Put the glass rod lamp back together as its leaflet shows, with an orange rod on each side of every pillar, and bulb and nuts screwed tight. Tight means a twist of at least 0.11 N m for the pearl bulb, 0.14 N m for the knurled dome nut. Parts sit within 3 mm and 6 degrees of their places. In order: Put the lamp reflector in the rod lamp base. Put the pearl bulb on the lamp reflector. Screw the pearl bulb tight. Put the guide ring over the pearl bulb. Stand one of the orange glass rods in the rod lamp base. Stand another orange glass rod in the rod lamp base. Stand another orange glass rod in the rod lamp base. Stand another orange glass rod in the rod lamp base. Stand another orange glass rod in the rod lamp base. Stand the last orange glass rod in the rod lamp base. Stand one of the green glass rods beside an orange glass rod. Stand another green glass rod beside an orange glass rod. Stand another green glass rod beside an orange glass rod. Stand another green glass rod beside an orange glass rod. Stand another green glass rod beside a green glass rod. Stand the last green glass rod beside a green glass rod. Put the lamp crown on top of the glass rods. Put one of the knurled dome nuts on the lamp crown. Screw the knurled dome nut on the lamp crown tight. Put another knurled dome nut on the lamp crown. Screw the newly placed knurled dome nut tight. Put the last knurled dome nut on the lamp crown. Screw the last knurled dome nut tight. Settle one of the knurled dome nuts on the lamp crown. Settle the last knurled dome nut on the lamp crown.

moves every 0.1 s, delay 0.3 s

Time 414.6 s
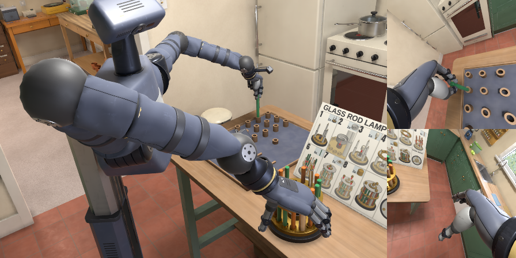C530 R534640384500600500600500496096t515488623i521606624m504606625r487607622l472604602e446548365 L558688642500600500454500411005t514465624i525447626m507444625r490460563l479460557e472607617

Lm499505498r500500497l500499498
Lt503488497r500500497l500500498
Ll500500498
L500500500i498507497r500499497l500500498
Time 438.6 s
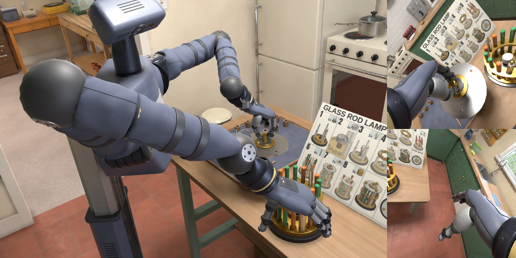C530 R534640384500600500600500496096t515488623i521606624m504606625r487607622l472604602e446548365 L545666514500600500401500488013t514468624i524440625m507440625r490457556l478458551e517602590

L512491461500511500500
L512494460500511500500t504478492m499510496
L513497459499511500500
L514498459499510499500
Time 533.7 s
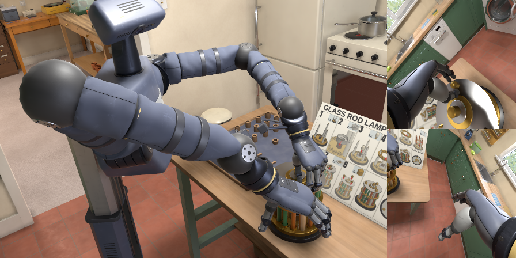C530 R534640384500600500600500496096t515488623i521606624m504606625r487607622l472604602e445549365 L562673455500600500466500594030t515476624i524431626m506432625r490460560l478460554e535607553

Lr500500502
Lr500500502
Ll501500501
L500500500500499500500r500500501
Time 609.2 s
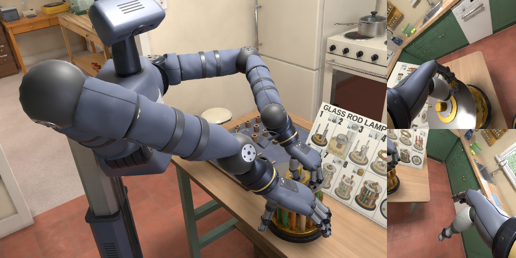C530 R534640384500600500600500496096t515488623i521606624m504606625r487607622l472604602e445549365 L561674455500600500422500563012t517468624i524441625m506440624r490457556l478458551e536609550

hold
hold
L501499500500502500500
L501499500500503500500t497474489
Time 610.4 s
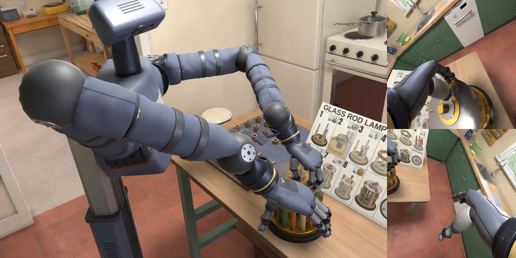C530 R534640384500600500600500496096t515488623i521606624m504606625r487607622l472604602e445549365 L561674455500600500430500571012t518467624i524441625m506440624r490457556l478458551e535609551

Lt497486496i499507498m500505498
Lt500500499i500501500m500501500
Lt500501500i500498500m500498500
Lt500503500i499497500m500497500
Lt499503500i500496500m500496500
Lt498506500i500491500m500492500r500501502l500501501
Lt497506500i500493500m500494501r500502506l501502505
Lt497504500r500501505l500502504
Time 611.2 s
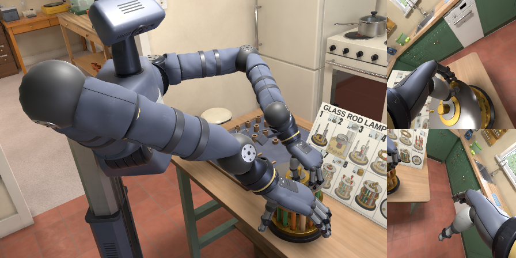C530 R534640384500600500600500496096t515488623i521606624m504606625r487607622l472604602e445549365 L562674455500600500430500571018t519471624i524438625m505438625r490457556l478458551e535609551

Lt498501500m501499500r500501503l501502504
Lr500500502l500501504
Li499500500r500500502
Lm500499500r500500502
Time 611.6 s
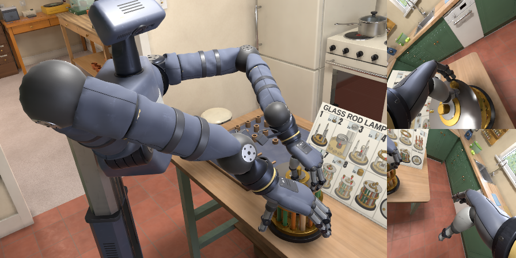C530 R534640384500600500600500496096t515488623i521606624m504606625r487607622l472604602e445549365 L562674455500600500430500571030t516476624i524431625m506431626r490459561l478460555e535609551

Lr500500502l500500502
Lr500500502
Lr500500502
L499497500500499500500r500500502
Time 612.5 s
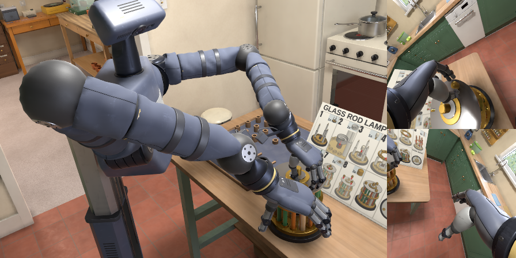C530 R534640384500600500600500496096t515488623i521606624m504606625r487607622l472604602e445549365 L561671455500600499427500568030t515476624i523431625m506431625r490459566l478461559e535607551

L497484510500490500500
L497488514500490500500
L495492517500490500500
L493496520500489500500
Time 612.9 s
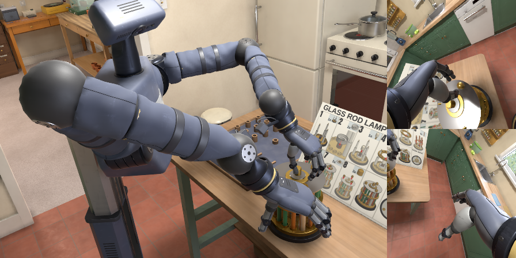C530 R534640384500600500600500496096t515488623i521606624m504606625r487607622l472604602e445549365 L561662457500600500418500557030t515476624i523431625m506430625r490459566l478461559e535602552

L492498524500487500500
L491498529500486500500
L491498533501485500500
L490500535501484501500
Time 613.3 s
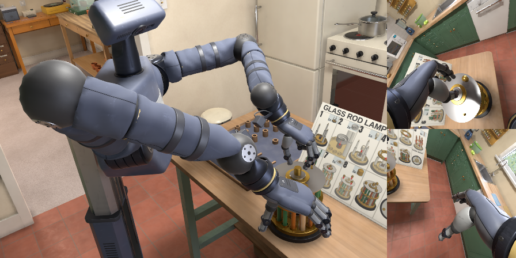C530 R534640384500600500600500496096t515488623i521606624m504606625r487607622l472604602e445549365 L558660466500600499409501541030t515476624i523431625m506430625r490459566l478461559e534600557

L488502534500484501500
L488503533500484500500
L489502532501484500500
L490501531501485501500
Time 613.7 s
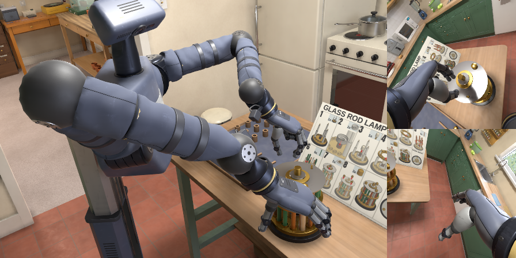C530 R534640384500600500600500496096t515488623i521606624m504606625r487607622l472604602e445549365 L553659480500600499402500519030t515476624i523431625m506430625r490459566l478461559e531599566

L491502529501486501500
L493504528500486500500
L493507527500487500500
L493512526501487500500
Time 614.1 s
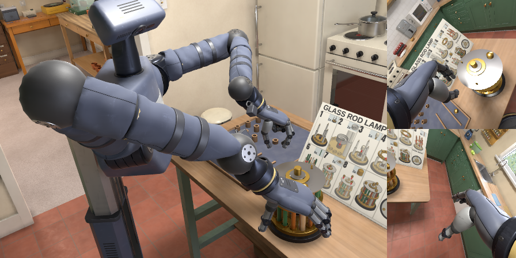C530 R534640384500600500600500496096t515488623i521606624m504606625r487607622l472604602e445549365 L548660494500600500400500496030t515476624i523431625m506430625r490459566l478461559e528600573

L493517524501487501500
L494521523500487501500
L494526523500487500500
L495531523501486500500
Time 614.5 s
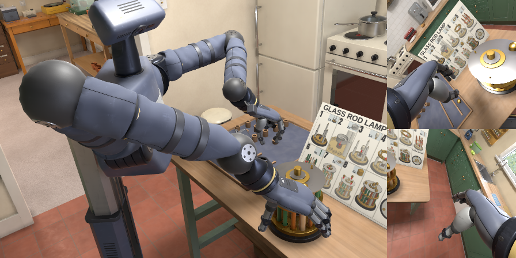C530 R534640384500600500600500496096t515488623i521606624m504606625r487607622l472604602e445549365 L545665505500600500403500476030t515476624i523431625m506430625r490459566l478461559e525603579

L495535523501486500500
L495537524500486500500
L496537523500486500500
L497535520500486500500
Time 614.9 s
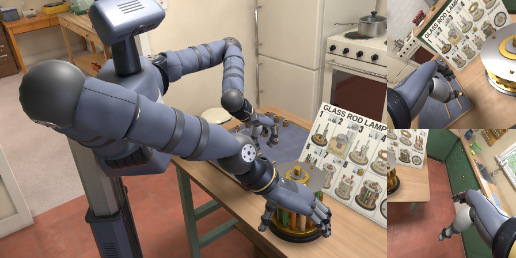C530 R534640384500600500600500496096t515488623i521606624m504606625r487607622l472604602e445549365 L542678515500600500410500457030t515476624i523431625m506430625r490459566l478461559e523611582

L498534518500488500500
L500532516500490500500
L500531514500491500500
L499531512500493500500
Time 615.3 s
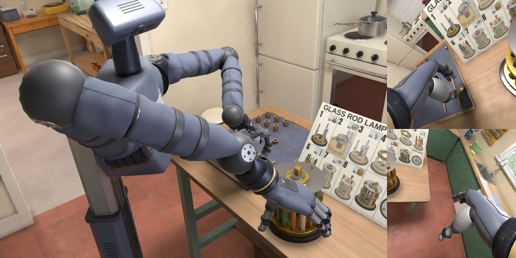C530 R534640384500600500600500496096t515488623i521606624m504606625r487607622l472604602e445549365 L541694524500600500421500439030t515476624i523431625m506430625r490459566l478461559e519621585

L498530508501495500500
L500529504
L501524501500499499500
L499518502
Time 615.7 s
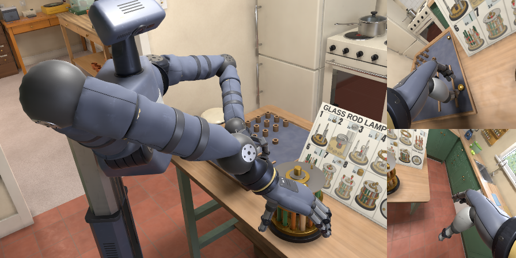C530 R534640384500600500600500496096t515488623i521606624m504606625r487607622l472604602e445549365 L540708529500600500428500431030t515476624i523431625m506430625r490459566l478461559e518628585

L499510501
hold
L500500500
hold
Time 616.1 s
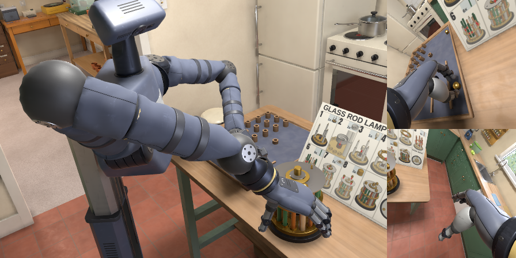C530 R534640384500600500600500496096t515488623i521606624m504606625r487607622l472604602e445549365 L540716530500600500429500430030t515476624i523431625m506430625r490459566l478461559e517632583

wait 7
L500504500
L500507499500500501500
L500508500
L500508501
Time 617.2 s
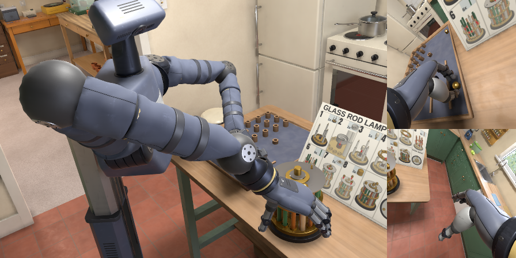C530 R534640384500600500600500496096t515488623i521606624m504606625r487607622l472604602e445549365 L540716530501600500428501430030t515476624i523431625m506430625r490459566l478461559e517632583

hold
hold
hold
L500500500t500495500i500505500m500504500
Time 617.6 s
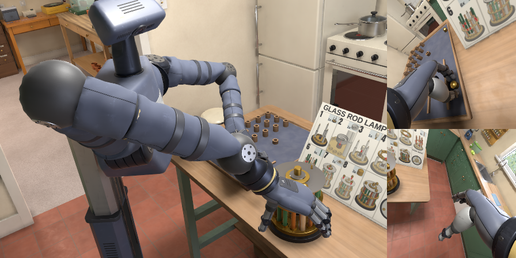C530 R534640384500600500600500496096t515488623i521606624m504606625r487607622l472604602e445549365 L540720530500600500428500430030t515476624i523431625m506430625r490459566l478461559e517634582

hold
Lt500495500i500505500m500504500
Lt500495500i500505500m500504500
Lt500496500i500505500m500504500
Lt500496500i500505500m500504500
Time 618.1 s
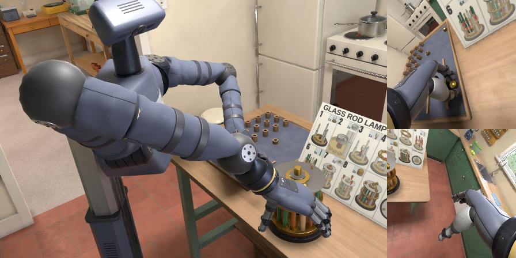C530 R534640384500600500600500496096t515488623i521606624m504606625r487607622l472604602e445549365 L540720530500600500428500430022t515472624i523435625m506434625r490459566l478461559e517634582

Lt500501500i500501500m500505500
Lt500498499i500502499m500501500
Lt500492498i499504499m500502499r500500499
Lt501486496i499506498m500503498r500500497l501500497
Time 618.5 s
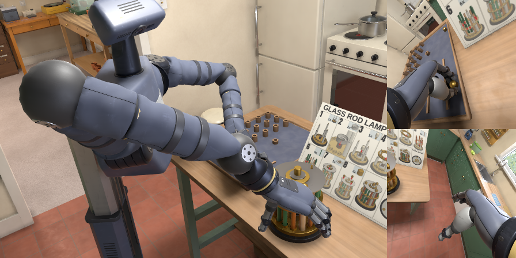C530 R534640384500600500600500496096t515488623i521606624m504606625r487607622l472604602e445549365 L540719530500600500428500430016t515470625i524439626m506438625r490459566l478461559e517634582

Lt501488497
Li499506498m500504498r500500497
Lm500505498r500500497l501499497
Lt501489497
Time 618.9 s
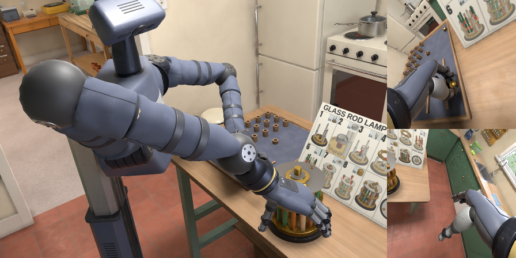C530 R534640384500600500600500496096t515488623i521606624m504606625r487607622l472604602e445549365 L540720530500600500428500430014t515468624i524439626m506438625r490459564l479461558e517634582

Li499506498r500500497
Lt502488497r500500497l500500498
Ll500500498
L500496500r500499497l500500498
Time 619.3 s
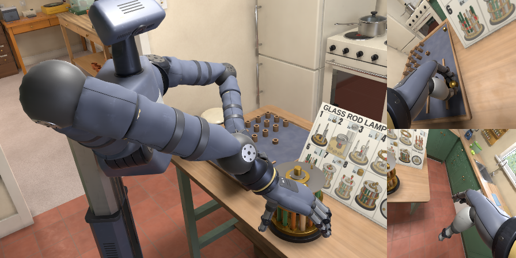C530 R534640384500600500600500496096t515488623i521606624m504606625r487607622l472604602e445549365 L540720530500600500428500430014t515468624i524440625m507438625r490459560l480460554e517634582

L500490500
L499482500
L499476499i499507498r499499499l500499499
L500472499500498500500m499506498
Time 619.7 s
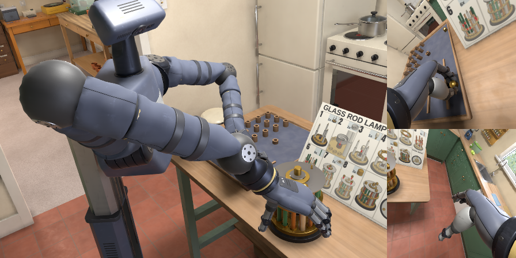C530 R534640384500600500600500496096t515488623i521606624m504606625r487607622l472604602e445549365 L540718530500600500429500430014t515468624i524439625m507438625r490459557l479460552e517633583

L500470500500496500500t502487496r499499499
L501469500500494500500r500499499l500499499
L501470499500492500500e505486499
L501471497500489500500e508483494
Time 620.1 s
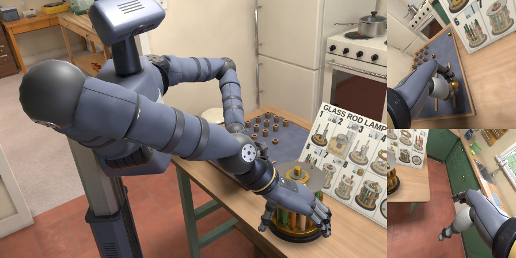C530 R534640384500600500600500496096t515488623i521606624m504606625r487607622l472604602e445549365 L540706530500600500431500428014t515468624i524440626m506438625r490458556l479459551e517627585

L500472496500487500500t501486495i499508497m500506497e512478490
L500471496500486501500e514472488
Re499502500 L500469497500485501500e512468488
L500465497500484500500t502486496e510465487
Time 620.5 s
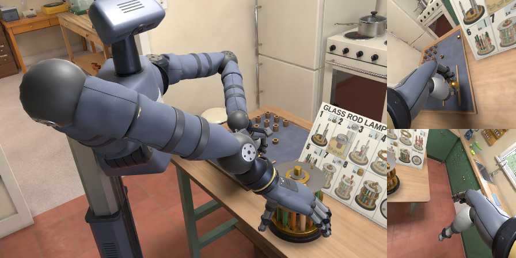C530 R534640384500600500600500496096t515488623i521606624m504606625r487607622l472604602e446548365 L540693529500600500443500418014t515468624i524440626m506438625r490457556l478458550e521620583

L499464496501484500500e509463486
L499466495501484501500e507463485
L500469493500484501500e505463484
L501473489500485500500e505466481
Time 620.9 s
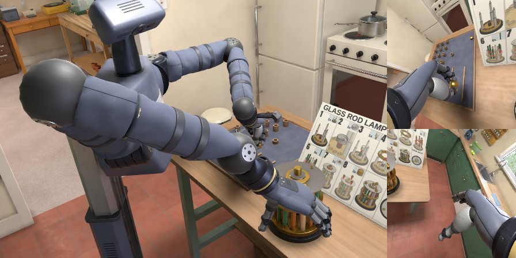C530 R534640384500600500600500496096t515488623i521606624m504606625r487607622l472604602e446548365 L540678527500600500463500407013t515468624i525440625m506438625r490457556l478458550e525605578

L503476484500485500500e506471477
L503482479500485501500e506475472
L503485473500485501500
L503488467500486500500
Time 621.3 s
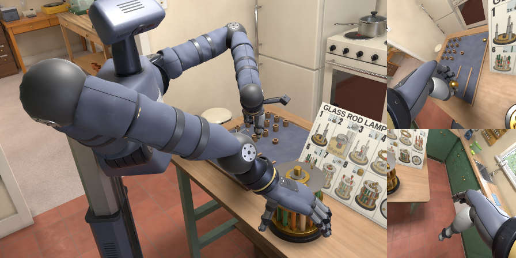C530 R534640384500600500600500496096t515488623i521606624m504606625r487607622l472604602e446548365 L541666522500600500486500401013t515468624i525440625m506438625r490457556l478458550e528590570

L504492462500486500500
L504497457500486500500e509502458
L503500453500486500500
L503501453500487500500
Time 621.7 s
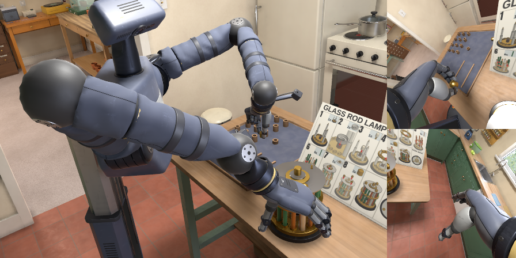C530 R534640384500600500600500496096t515488623i521606624m504606625r487607622l472604602e445549365 L543661509500600500508500400013t515468624i525440625m506438625r490457556l478458550e532587555

L503500457499489500500
L503501464499490500500
L503504471499491500500
L503509479500494500500
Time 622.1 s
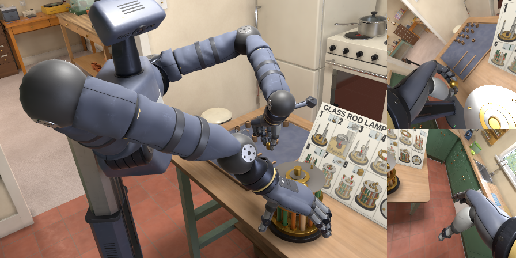C530 R534640384500600500600500496096t515488623i521606624m504606625r487607622l472604602e445549365 L545661489499600500528501404013t515468624i525440625m506439625r490457556l478458550e535590536

L502516487500496499500
L501519493t503488497i498507498m500505498e502518494
Re501500498 L500516498t503490497i498506498m500504498
L500510501499500500500
